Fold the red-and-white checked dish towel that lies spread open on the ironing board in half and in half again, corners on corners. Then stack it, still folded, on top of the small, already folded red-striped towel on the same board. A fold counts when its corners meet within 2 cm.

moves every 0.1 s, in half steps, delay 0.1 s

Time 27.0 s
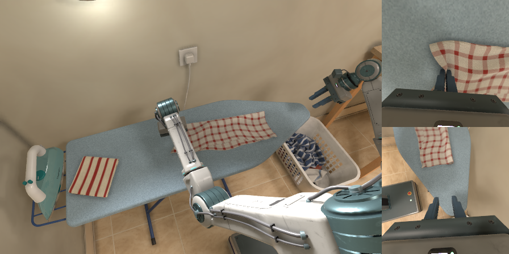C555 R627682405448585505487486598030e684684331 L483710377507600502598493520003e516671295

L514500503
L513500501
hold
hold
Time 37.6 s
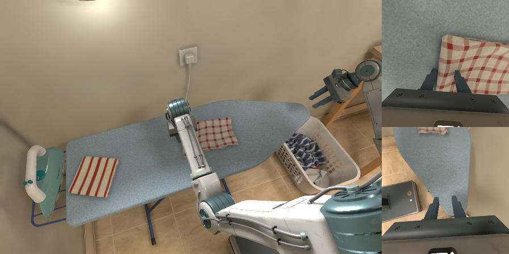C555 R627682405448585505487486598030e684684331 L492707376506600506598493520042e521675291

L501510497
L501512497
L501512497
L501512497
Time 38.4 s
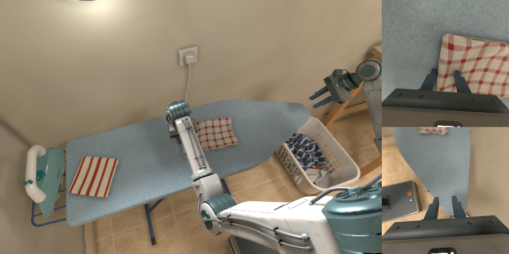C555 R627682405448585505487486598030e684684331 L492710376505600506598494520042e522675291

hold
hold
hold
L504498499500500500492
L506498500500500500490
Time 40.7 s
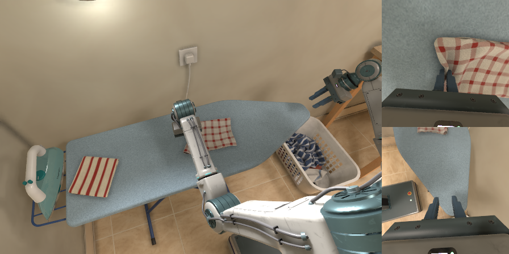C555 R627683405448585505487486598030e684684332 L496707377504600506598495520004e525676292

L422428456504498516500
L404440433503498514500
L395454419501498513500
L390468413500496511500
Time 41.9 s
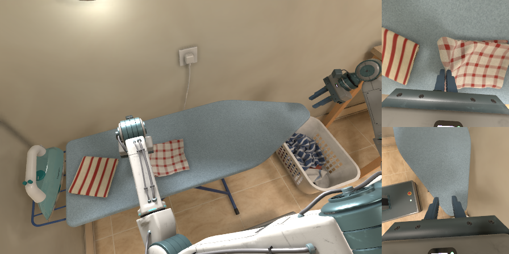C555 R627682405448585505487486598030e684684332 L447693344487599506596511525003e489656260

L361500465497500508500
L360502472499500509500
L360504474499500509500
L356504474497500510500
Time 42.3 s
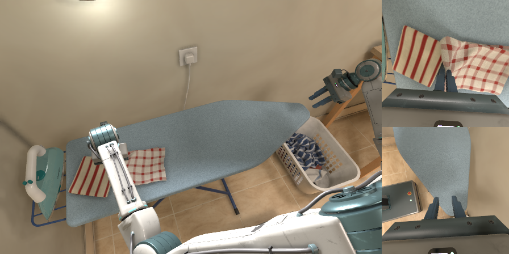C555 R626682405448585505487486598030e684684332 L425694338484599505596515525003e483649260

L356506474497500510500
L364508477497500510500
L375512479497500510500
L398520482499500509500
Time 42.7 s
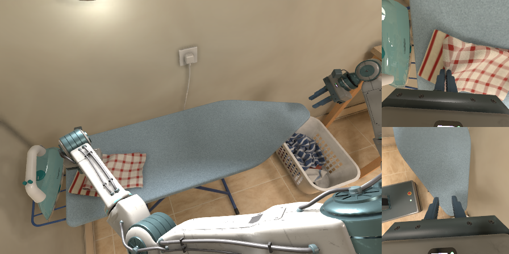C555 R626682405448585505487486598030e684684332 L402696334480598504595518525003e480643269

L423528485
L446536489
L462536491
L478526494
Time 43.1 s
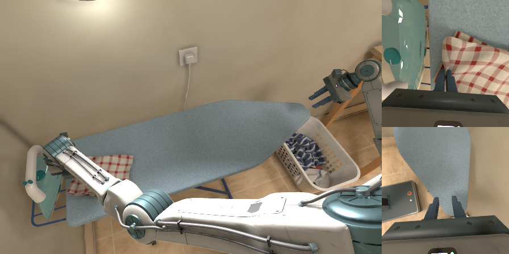C555 R627682405448585505487486598030e684684332 L389701331478597504595521525003e478638281

L492514497
hold
hold
hold
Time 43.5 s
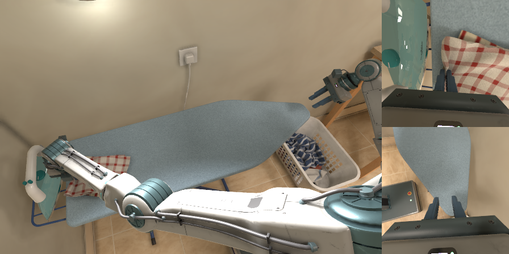C555 R627682405448585505487486598030e684684332 L387704331477597504595521525003e477635286

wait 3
L504494499
L506494498
hold
hold
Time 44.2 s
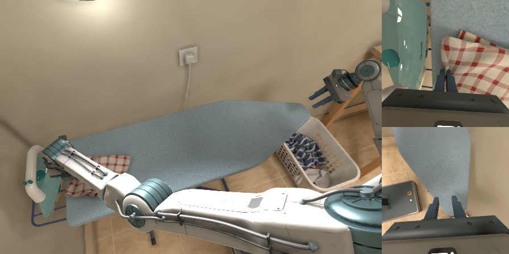C555 R627682405448585505487486598030e684684332 L387704331477597504595521524003e477635286

hold
hold
L504496499500500500518
hold
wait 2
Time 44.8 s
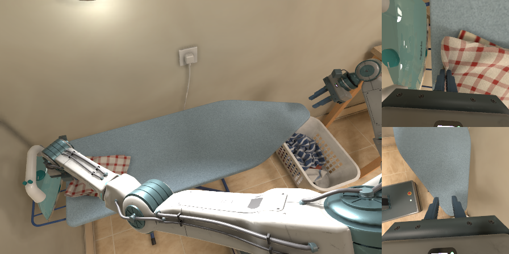C555 R627682405448585505487486598030e684684332 L387704331477597504595521524016e477635286

hold
hold
L494494496500500500504
L477492492
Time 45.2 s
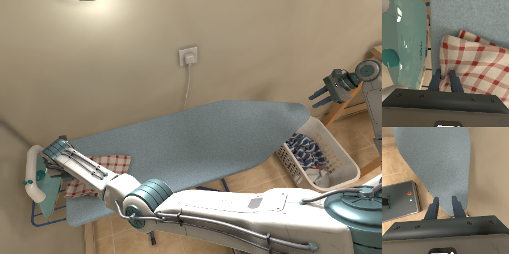C555 R627682405448585505487486598030e684684332 L387704331477597504595521524025e477635286

L475478491
L485454495
L512432497499502498500
L545418504500504496500
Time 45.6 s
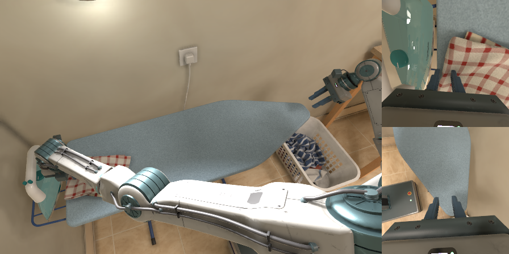C555 R626683406448585505487486598030e684684332 L383699330478597504595521524025e476630289

L580424507501508491500
L613444513501512487500
L636468517501514480500
L647488523500514478500
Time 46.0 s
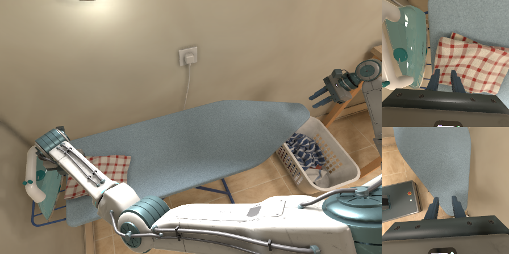C555 R627682405448585505487486598030e684684332 L397689332483598505597516520025e477638273

L649502522499512477500
L647514519498508479500
L634520513497504482500
L613522509496502484500
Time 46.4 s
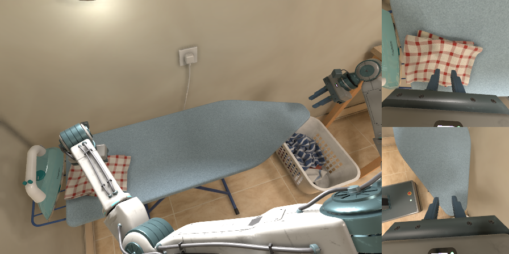C555 R627682405448585505487486598030e684684332 L417691336493600505599507515025e479642266

L582518506497500488500
L549512504
hold
hold
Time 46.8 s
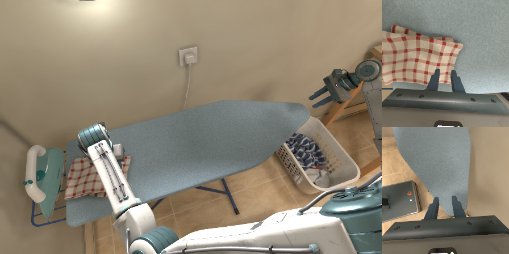C555 R627682405448585505487486598030e684684332 L429694337498600504599501515025e482646262

L506498498
hold
hold
L488502487498500501481
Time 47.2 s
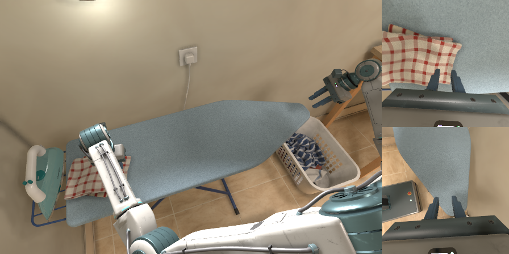C555 R626682405448585505487486598030e684684332 L429694337499600504599500515025e482647262

L476510477497502499500
L459520462496502500500
L452526455496504500500
L454526456
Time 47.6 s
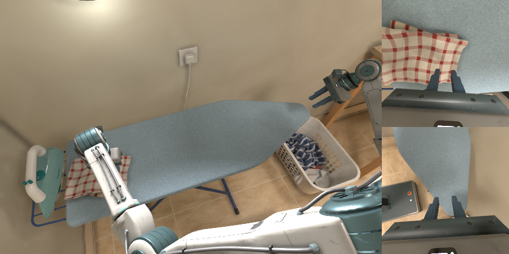C555 R627682405448585505487486598030e684684332 L424697333500600502599500514009e481646262

L462522464496502501500
L478512477
L488504487498500501500
hold
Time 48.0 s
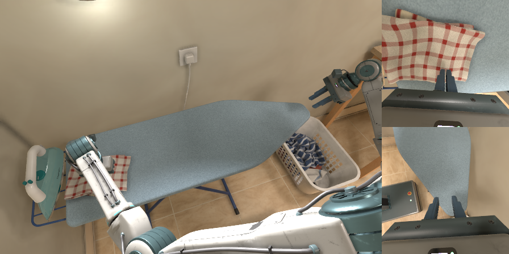C555 R626682405448585505487486598030e684684332 L419700328500600500599500513003e480645261

hold
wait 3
L504498499
L504504499
L504508499
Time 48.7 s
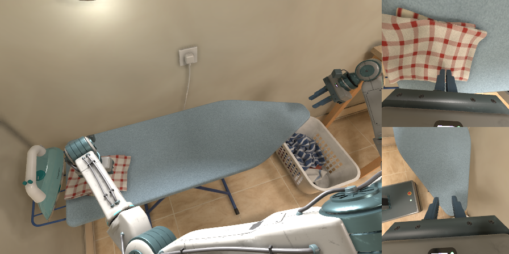C555 R627682405448585505487486598030e684684332 L419701328500600500599500513003e480645262

L504510499
L504512499
L504512499
L504512499
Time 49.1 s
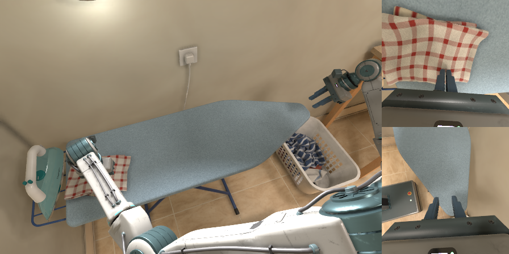C555 R627682405448585505487486598030e684684332 L419702328500600500599500513003e481645262

L504510499
L502510499
L501510497
L500508500
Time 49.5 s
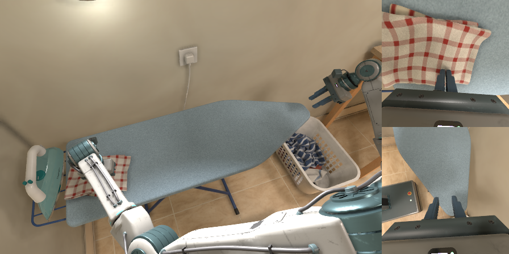C555 R627682405448585505487486598030e684684332 L419705328500600500599500513003e482646263

L501504504
L504496499
hold
hold
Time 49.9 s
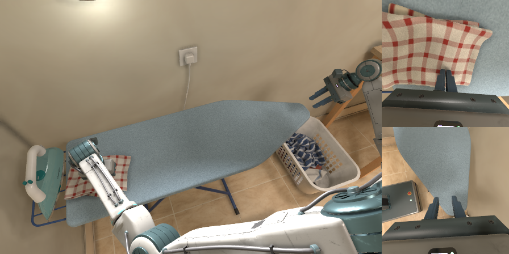C555 R627682405448585505487486598030e684684332 L419705328499600500599501513003e482647264

hold
hold
hold
L501496502
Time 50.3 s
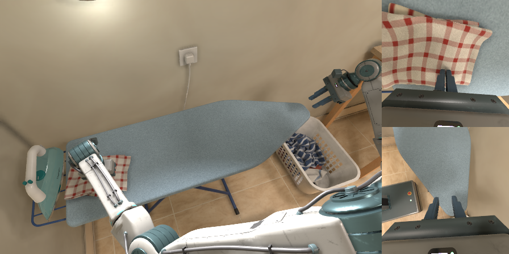C555 R627682405448585505487486598030e684684332 L419705328500600500599500513003e482647263

L499496503
hold
L501494502
L503484501
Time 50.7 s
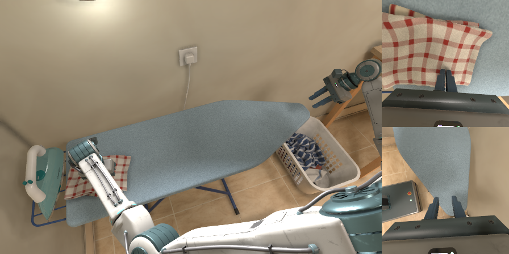C555 R627682405448585505487486598030e684684332 L419705329500600500599500513003e482647264

L504472500
L512458504
L523450508
L540448514
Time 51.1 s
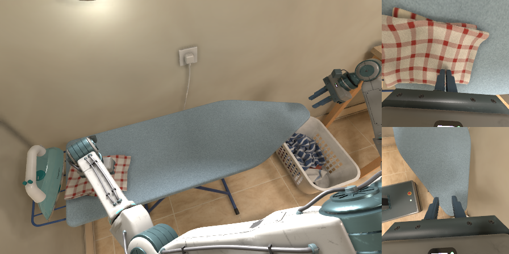C555 R626682405448585505487486598030e684684332 L419702329499600500599500513003e481646263

L552452522
L555462523
L550474523
L534484515
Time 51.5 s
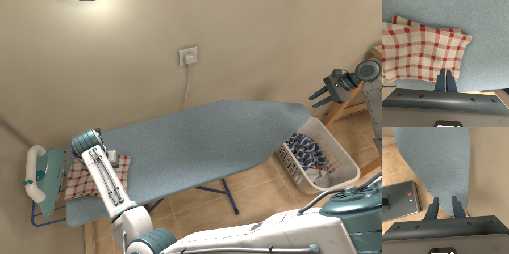C555 R627682405448585505487486598030e684684332 L426695332499600500599501513003e481645261

L520492507
hold
hold
hold
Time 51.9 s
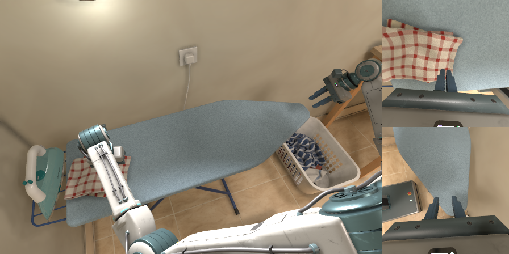C555 R627682405448585505487486598030e684684332 L429694334499600500599501513003e481646260

L488504492
L473514485
L456528477
L448538471
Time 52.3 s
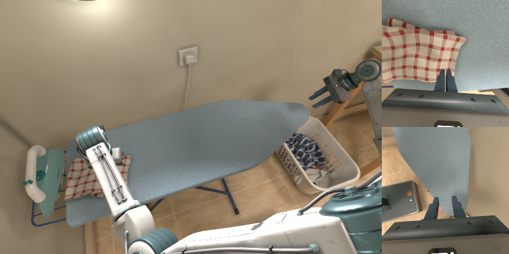C555 R627682405448585505487486598030e684684332 L426696333500600500599500513003e481646261

L454542471
L465538477
L481524486
hold
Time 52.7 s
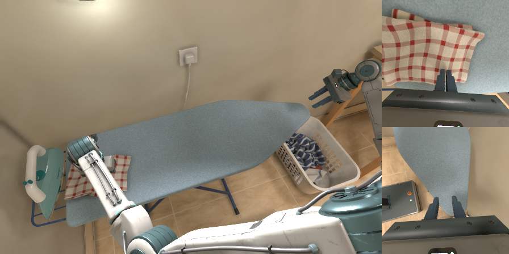C555 R626682405448585505487486598030e684684332 L420702329500600500599500513003e481646262

hold
hold
hold
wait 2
L504498499
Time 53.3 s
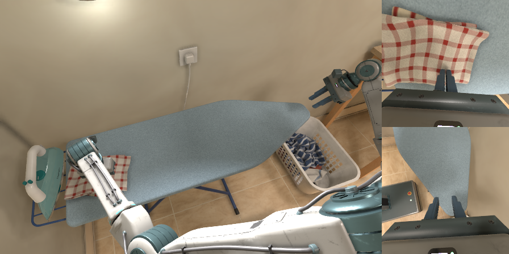C555 R627682405448585505487486598030e684684332 L419703329500600500599500513003e481646263

L504502499503498501500
L502506499
L502508499
L502508499
L502508499
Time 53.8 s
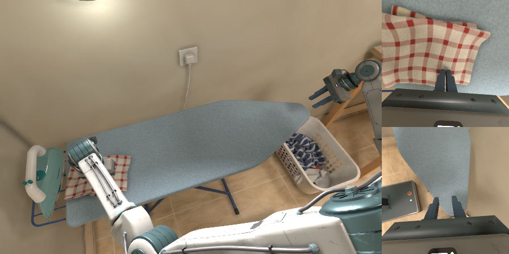C555 R627682405448585505487486598030e684684332 L419704329499600501599501514003e481646262

L501508497
L501508497
L502496499
hold
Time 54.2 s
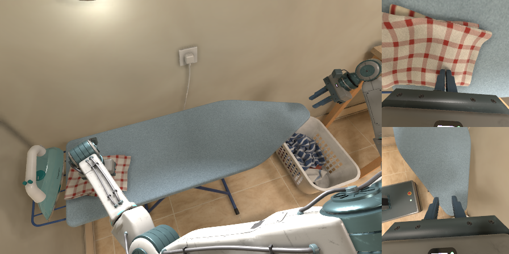C555 R627682405448585505487486598030e684684332 L419706329499600501599501514003e482647263

hold
hold
hold
hold
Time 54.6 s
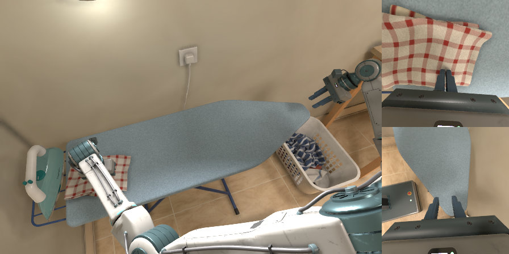C555 R626682405448585505487486598030e684684332 L419705329499600501599501514003e482647263

hold
L501498504
L499498509
L499498513
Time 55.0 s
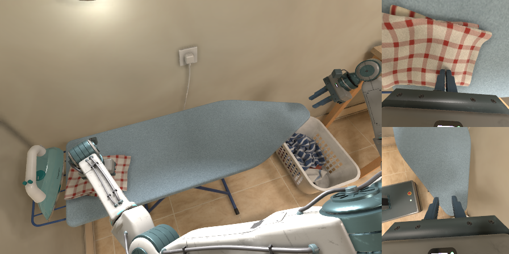C555 R627682405448585505487486598030e684684332 L419705329499600501599501514003e482647264

L499498513
L501498513
L501498508
L501496504
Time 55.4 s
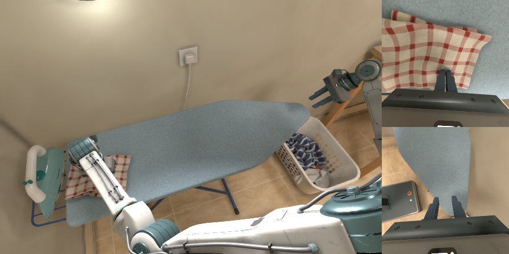C555 R627682405448585505487486598030e684684332 L418705331499600501599501514003e482647266

L503486501
L504474500
L510458503
L520450507
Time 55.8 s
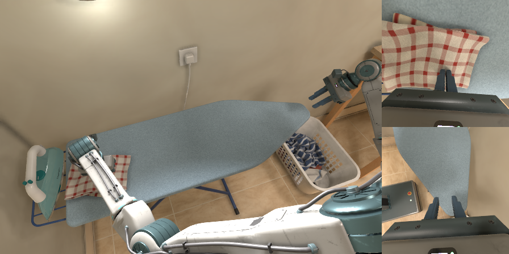C555 R626682405448585505487486598030e684684332 L419703332499600501599501514003e482646266

L538448513
L552454518
L556464521
L551476520
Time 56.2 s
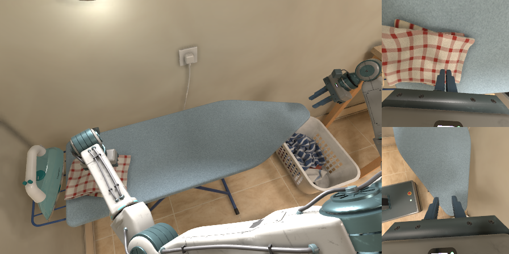C555 R627682405448585505487486598030e684684332 L424696334499600501599501514003e481646264

L536486514
hold
hold
hold
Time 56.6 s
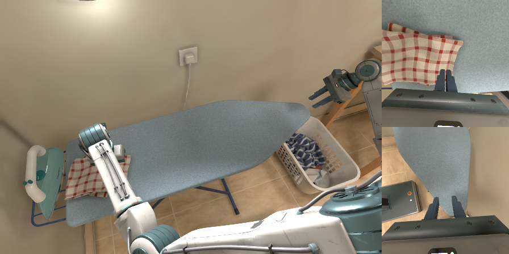C555 R627682405448585505487486598030e684684332 L429694337499600501599501514003e482647263

L504496499
hold
L501498497
L491504488
L478512477
L462522464498502501500
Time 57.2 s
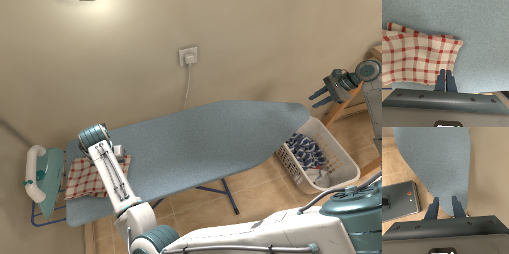C555 R627682405448585505487486598030e684684332 L428695336499600501599501514003e482647263

L455532458
L459536462
L469534471
L483522483500500500500
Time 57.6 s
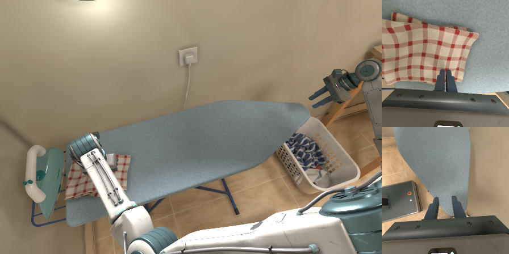C555 R626682405448585505487486598030e684684332 L421701329499600500599501513003e481646262

hold
hold
hold
hold
L501498497
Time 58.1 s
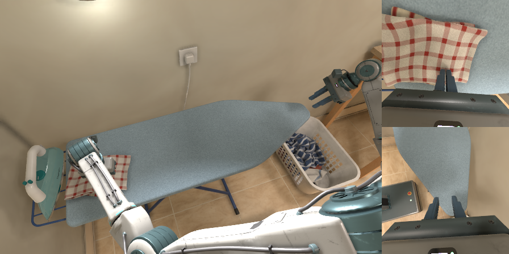C555 R627682405448585505487486598030e684684332 L420703329499600500599500513003e481646262

L501502497
L502506499
L502508499
L503508501
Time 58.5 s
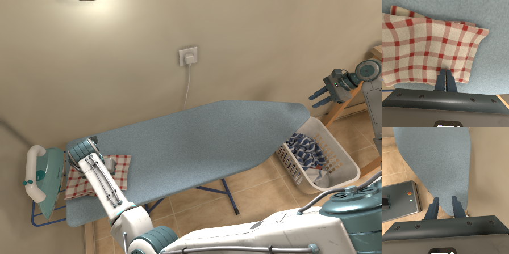C555 R627682405448585505487486598030e684684332 L420704329500600500599500513003e481646262

L502508499
L502508499
L503508497
L503510497
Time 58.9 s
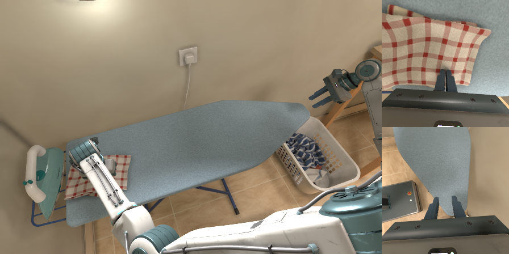C555 R627682405448585505487486598030e684684332 L420705329500600501599500513003e482647263

L503496497
hold
L502496499
hold
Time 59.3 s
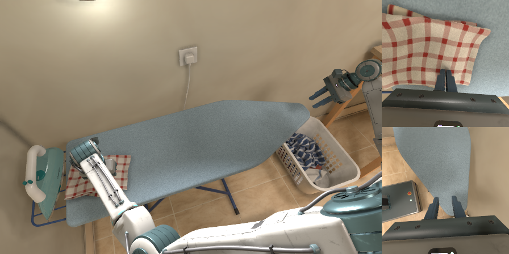C555 R627682405448585505487486598030e684684332 L420705329499600501599501513003e482647263

hold
hold
L503498501
L500498504
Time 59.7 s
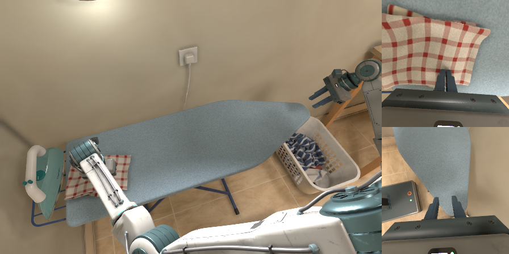C555 R627682405448585505487486598030e684684332 L420705329499600500599501513003e482647263

L499498509
L501498513
L501498514
L501498514
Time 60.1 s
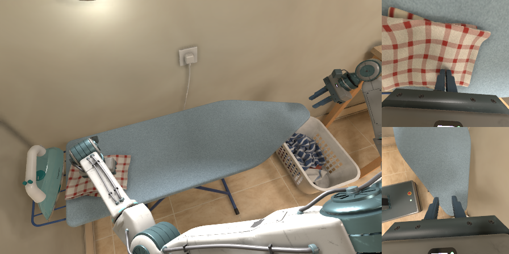C555 R627682405448585505487486598030e684684332 L419705330499600500599500513003e482647265

hold
L502496506
L503484501
L504468500500500500540
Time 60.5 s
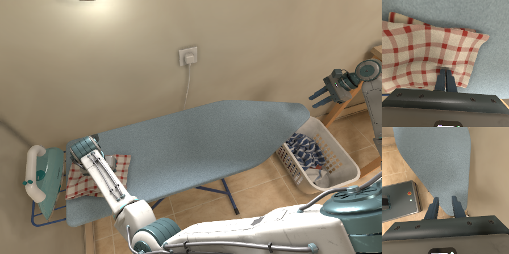C555 R627682405448585505487486598030e684684332 L419705332499600500599500513003e482647267

L513438501500500500540
L527410502500500500540
L546388503500500500540
L563380501500500500540
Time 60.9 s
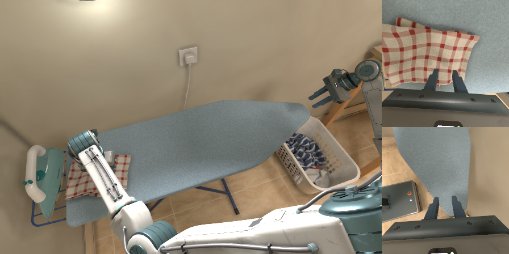C555 R626682405448585505487486598030e684684332 L421696333499600500599501513042e481645265

L569390500500500500540
L565408500500500500540
L545438499499500498540
L525466499499500498540
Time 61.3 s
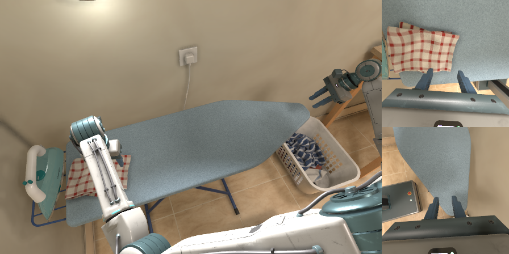C555 R627682405448585505487486598030e684684332 L432679333499600500599501513079e477640256

L513486499499500498531
hold
hold
hold
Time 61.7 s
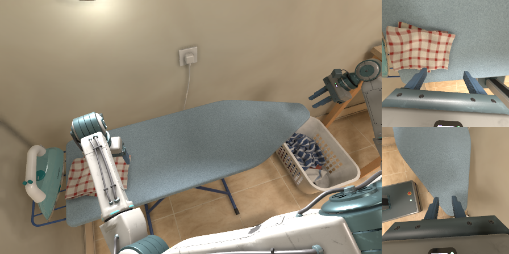C555 R626682405448585505487486598030e684684332 L433678333500600500599501513097e477639256

hold
hold
L521490498506498504500
L543482496512496508500
L572470493519494514500
